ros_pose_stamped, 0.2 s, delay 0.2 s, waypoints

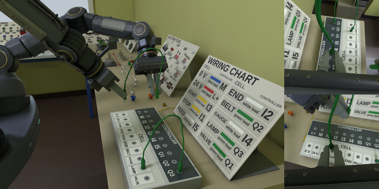R 479 -62 983, 61 19 -77, 30 -96 0, 11. L 596 -70 980, 2 -64 -77, -100 -4 0, 11. Base. Camera 384 -680 1267, 23 88 -42, 97 -26 0
right_pose: {position: {x: 0.4785, y: -0.0624, z: 0.9829}, orientation: {x: -0.930, y: -0.140, z: -0.337, w: 0.052}}
right_gripper: {position: 0.0106}
left_pose: {position: {x: 0.5962, y: -0.0704, z: 0.9796}, orientation: {x: 0.678, y: -0.651, z: 0.246, w: 0.237}}
left_gripper: {position: 0.0107}
base: {forward: 0.0000, left: 0.0000, turn_left: 0.000}

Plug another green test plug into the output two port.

right_pose: {position: {x: 0.4774, y: -0.0622, z: 0.9832}, orientation: {x: -0.930, y: -0.140, z: -0.337, w: 0.051}}
right_gripper: {position: 0.0000}
left_pose: {position: {x: 0.5949, y: -0.0717, z: 0.9801}, orientation: {x: 0.680, y: -0.651, z: 0.241, w: 0.236}}
left_gripper: {position: 0.0000}
base: {forward: -0.0007, left: -0.0408, turn_left: 0.000}
